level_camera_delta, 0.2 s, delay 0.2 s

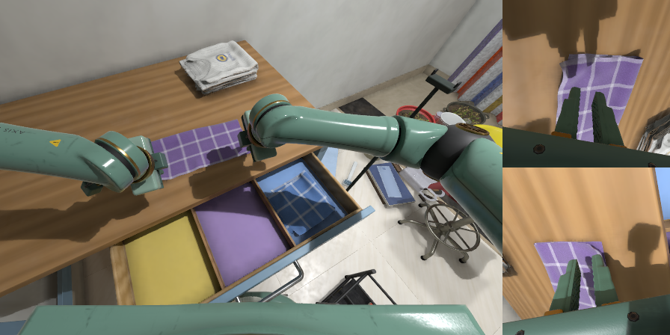R -4 433 359, -22 85 48, 27 52 -81, 16. L -238 431 278, -15 85 51, -27 -53 81, 16. Base. Head 0 57. Camera 1274, 0 84 54, 100 0 0

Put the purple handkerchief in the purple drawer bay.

R500476497484517506500 L502478506485515503500 B500500500
